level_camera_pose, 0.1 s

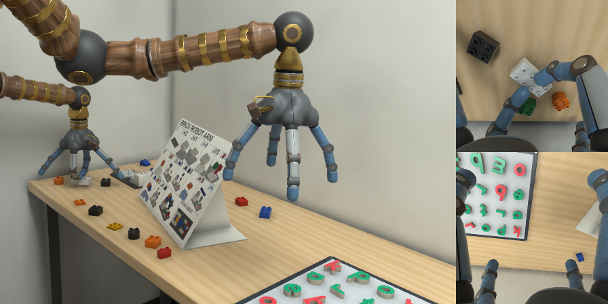R 124 272 892, 0 100 0, -9 0 100, 195, tips 0 -110 179, 109 0 179, 0 109 179, -109 0 179. L -494 512 1517, 0 100 0, -3 0 -100, 18, tips 0 18 163, 141 0 161, 0 -19 163, -139 0 163. Base. Camera 540, 1 25 97, 100 -5 0
R531568473500600500491500600195t500500500i500500500m500500500r500500500 L377628629500600500497500400018t500500500i500500500m500500500r500500500 B500500500

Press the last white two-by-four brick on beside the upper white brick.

L382622631500600500507500400003t500498499i496500503m500504498r504500503
